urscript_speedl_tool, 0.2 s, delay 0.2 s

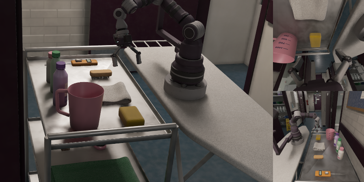R 28 659 1538, 23 87 -44, 83 6 55, 92. Camera 1677, 4 44 90, 100 -9 0

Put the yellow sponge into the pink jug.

speedl(in_tool([0.045, -0.003, 0.143, 0.04, -0.05, 0.10]), a=5)
rq_move(0)
